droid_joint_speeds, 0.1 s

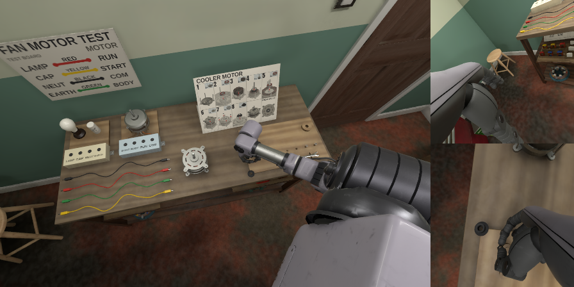R joints -15 25 90 27 -84 -16, 209 -427 56, -69 -13 -71, 67 24 -70, 0, tips 15 36 109, 22 54 110, 5 45 63, -12 43 56, -28 41 51. L joints -52 49 123 -4 -37 58, 266 414 198, 0 0 -100, -99 -14 0, 96, tips 15 12 123, 26 -105 124, 5 -106 125, -16 -106 122, -40 -102 103. Torso joints 662. Base. Head -57 65. Camera 193 -51 953, 23 -35 -91, -84 -54 0

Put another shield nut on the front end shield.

[0.41, -0.19, 0.02, 0.40, -0.35, -1.46, 1.00, 0.000, 0.000, 0.000, 0.000, 0.000, 0.000, 0.000, 0.000, 0.000, 0.000, 0.000, 0.000, 0.000, 0.000, 0.000, 0.01, -0.01, 0.00, 0.01, -0.01, -0.02, 0.00, 0.000, 0.000, 0.000, 0.000, 0.000, 0.000, 0.000, 0.000, 0.000, 0.000, 0.000, 0.000, 0.000, 0.000, 0.000, 0.000, 0.000, 0.000, 0.00, 0.00, 0.00]
